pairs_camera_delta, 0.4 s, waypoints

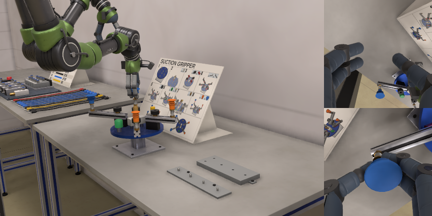R -107 -53 1569, 4 97 24, -19 24 -95, 4, tips 0 -10 141, 12 13 144, -12 10 143. L -222 -274 1700, 5 97 24, 96 2 -28, 40, tips 0 29 146, 12 -28 147, -12 -28 147. Base. Camera 490, -5 -97 -25

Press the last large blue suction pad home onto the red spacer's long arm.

R: position x=+1 y=+12 z=+2 rotation rx=-0.1 ry=+0.0 rz=+0.1 grip=-4 thumb thumb_x=+0 thumb_y=+25 thumb_z=-15 index index_x=+0 index_y=-24 index_z=-12 middle middle_x=+0 middle_y=-18 middle_z=-9 | L: position x=+0 y=+0 z=+0 grip=+1 thumb thumb_x=+0 thumb_y=+0 thumb_z=+0 index index_x=+0 index_y=+0 index_z=+0 middle middle_x=+0 middle_y=+0 middle_z=+0 | base forward=+0 left=+0 turn_left=+0.0
